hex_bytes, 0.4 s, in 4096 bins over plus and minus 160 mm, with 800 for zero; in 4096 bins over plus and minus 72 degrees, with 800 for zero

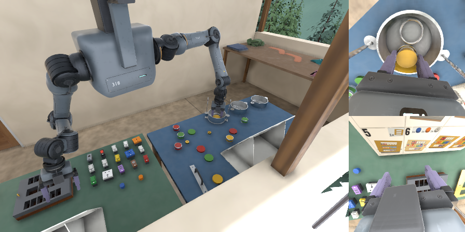R -467 653 372, -4 97 -24, -80 -18 -57, 94. L 298 790 1031, 0 100 0, 97 0 -24, 53. Base. Camera 835, -2 60 80, 100 3 0

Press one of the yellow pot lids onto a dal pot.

800800800800800800000800800800800800800461800800800
